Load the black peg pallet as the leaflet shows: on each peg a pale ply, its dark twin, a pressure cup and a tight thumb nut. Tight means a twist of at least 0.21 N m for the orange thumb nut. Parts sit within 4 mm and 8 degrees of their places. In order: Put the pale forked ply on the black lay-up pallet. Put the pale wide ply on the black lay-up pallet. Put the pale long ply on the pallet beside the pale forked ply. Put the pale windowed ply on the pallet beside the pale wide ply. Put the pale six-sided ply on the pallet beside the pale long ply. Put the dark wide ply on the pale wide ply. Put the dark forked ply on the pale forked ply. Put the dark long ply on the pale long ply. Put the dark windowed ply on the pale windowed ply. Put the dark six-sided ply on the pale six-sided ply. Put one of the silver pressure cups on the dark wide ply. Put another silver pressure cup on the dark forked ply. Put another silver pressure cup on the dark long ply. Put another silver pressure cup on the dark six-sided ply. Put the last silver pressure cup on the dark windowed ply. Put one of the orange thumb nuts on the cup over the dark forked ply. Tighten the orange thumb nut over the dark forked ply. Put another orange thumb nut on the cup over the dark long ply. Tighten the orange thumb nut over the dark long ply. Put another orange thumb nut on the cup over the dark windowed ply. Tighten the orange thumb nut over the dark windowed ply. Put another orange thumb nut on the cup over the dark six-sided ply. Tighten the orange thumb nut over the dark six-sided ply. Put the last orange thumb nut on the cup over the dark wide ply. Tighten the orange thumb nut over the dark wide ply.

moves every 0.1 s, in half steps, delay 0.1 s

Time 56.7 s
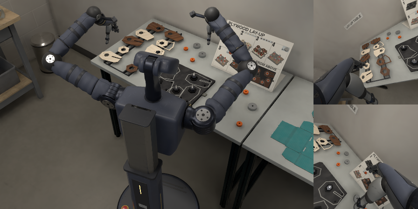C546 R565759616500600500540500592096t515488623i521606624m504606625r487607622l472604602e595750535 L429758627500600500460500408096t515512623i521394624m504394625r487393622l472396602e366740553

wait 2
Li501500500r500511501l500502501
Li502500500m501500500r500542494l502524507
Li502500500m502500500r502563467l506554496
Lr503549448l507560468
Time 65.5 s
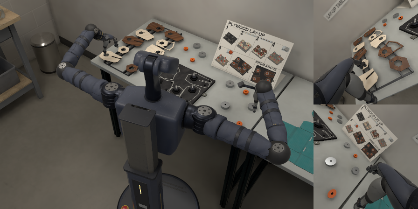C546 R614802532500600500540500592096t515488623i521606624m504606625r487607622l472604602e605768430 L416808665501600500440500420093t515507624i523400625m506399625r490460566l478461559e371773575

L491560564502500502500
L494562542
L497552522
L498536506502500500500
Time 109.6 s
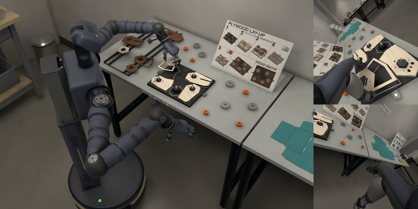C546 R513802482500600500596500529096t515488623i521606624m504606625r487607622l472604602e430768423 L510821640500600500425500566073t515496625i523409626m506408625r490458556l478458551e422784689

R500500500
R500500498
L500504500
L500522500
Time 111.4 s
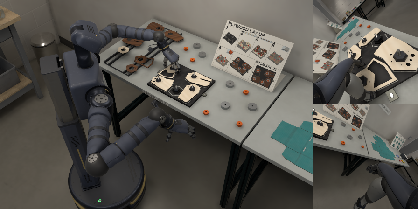C546 R513802482500600500596500529096t515488623i521606624m504606625r487607622l472604602e430768423 L510834640500600500424501566075t515498624i523408625m506408625r490457556l478458551e421789688

L500492500t500503500i500497500m500497500
L498470502t500503500i500496500m500496500
L492446506t500505500i500495500m500495500r500500503l500502504
L473430521500502500500i500497500r500501503l500501503
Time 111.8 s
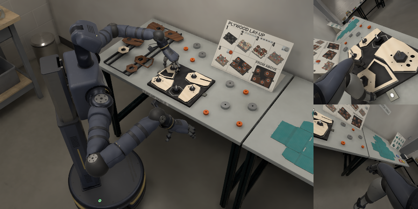C546 R513802482500600500596500529096t515488623i521606624m504606625r487607622l472604602e430768423 L510829640501600500425501566083t515502624i523404625m506404625r490459556l478458551e420787689

L452428540500508500500r500501507l501502506
L428452559500512500500e429472525
L411480572500514500500r500500504l500500503e403474526
L405496578500514502500r500500502l500500502
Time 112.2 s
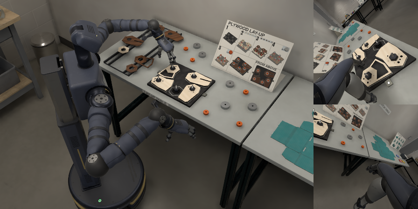C546 R513802482500600500596500529096t515488623i521606624m504606625r487607622l472604602e430768423 L500817648501600500428501569089t515505624i523402625m506401625r490460563l479461557e411782693

L405500578498514502500r500500502l500500502
L405502578498516502500
L403502578500516502500
L403500578500514500500
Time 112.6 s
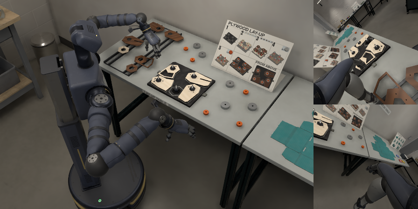C546 R513802482500600500596500529096t515488623i521606624m504606625r487607622l472604602e430768423 L476817667501600499437501578089t515505624i523402625m506401625r490460566l478461559e383776695

L403502578500514500500
L403502580500514502500
L405502580500514502500
L405502578500516502500
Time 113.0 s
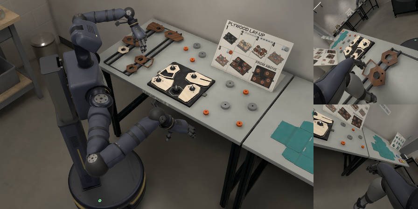C546 R513802482500600500596500529096t515488623i521606624m504606625r487607622l472604602e430768423 L455817684501600499446501584089t515505624i523402625m506401625r490460566l478461560e366769691

L405504576500516502500
L417518568500512502500
L432534555500510502500e478498491
L461544534e494506498
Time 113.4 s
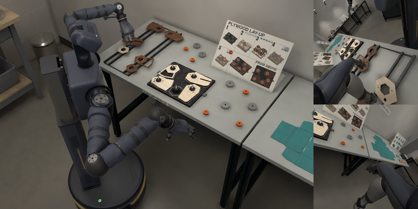C546 R513802482500600500596500529096t515488623i521606624m504606625r487607622l472604602e430768423 L435819700501600499455501589089t515505624i523402625m506401625r490460566l478461560e358766688

L487542515500502502500e504502502
L498526502
L500506498
hold
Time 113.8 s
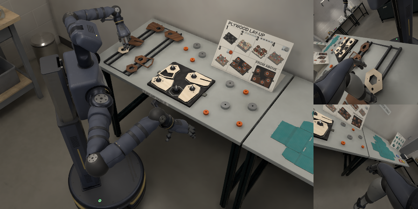C546 R513802482500600500596500529096t515488623i521606624m504606625r487607622l472604602e430768423 L432826703500600499456501590089t515505624i523402625m506401625r490460566l478461560e358766688

hold
L500518498
L500534494
L500534494
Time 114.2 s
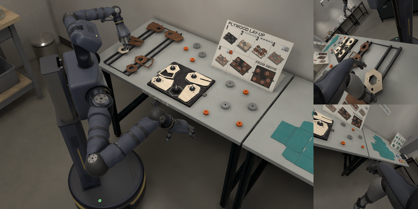C546 R513802482500600500596500529096t515488623i521606624m504606625r487607622l472604602e430768423 L432829702500600499456501590089t515505624i523402625m506401625r490460566l478461560e358766688

L500528498
L500522500
L500516500
hold
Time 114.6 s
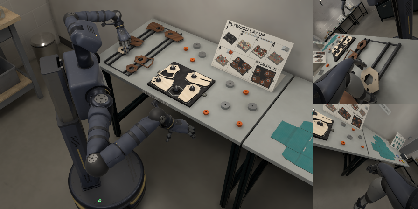C546 R513802482500600500596500529096t515488623i521606624m504606625r487607622l472604602e430768423 L432835702500600499456501590089t515505624i523402625m506401625r490460566l478461560e359766689

hold
hold
hold
L500500500t500496500i500504500m500504500
Lt500495500i500505500m500505500
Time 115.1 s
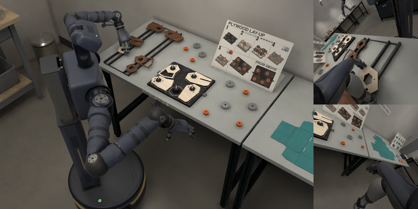C546 R513802482500600500596500529096t515488623i521606624m504606625r487607622l472604602e430768423 L432835702500600499456501590087t515504624i523403625m506402625r490460566l478461560e359766689

Lt500495500i500505500m500505500
Lt500495500i500505500m500505500
Lt500495500i500505500m500505500
Lt500499500i501500500m500501500
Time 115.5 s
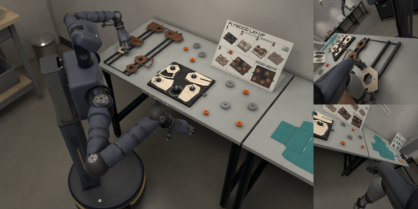C546 R513802482500600500596500529096t515488623i521606624m504606625r487607622l472604602e430768423 L432835702500600499456501590077t515500624i523409625m506408625r490460566l478461560e359766689

Lt500488501i500504501m500505500r500500499l500500499
Lt501476500i499510501m500510500r500500497l501500497
L500496500t501468498i499515500m500515499
L500472500i499515500r500500497l501499497
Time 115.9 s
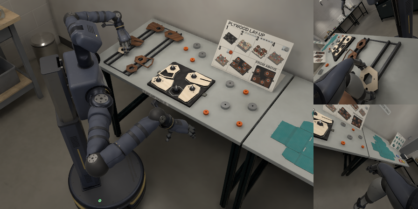C546 R513802482500600500596500529096t515488623i521606624m504606625r487607622l472604602e430768423 L432835702500600499456501590074t515497625i524409626m507408626r490460563l479461557e359766689

L502446498500502498500i499516500m499515498r500500497
L513428481500508500500t502470497i499515500l500500498
L528422463500514500500r500500497l500500498
L549444438500524500500
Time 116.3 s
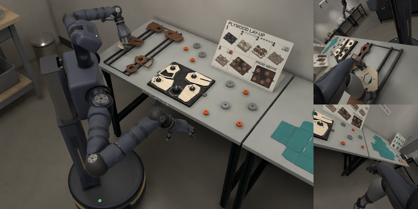C546 R513802482500600500596500529096t515488623i521606624m504606625r487607622l472604602e430768423 L435820698501600499462501592074t515497625i523409626m506408625r490460560l479460554e359766689

L565474417500532500500r500499497l500499498
L572492409500536500500
L572498407500536500500
L572500407500536500500m500515498r499499499l500499498
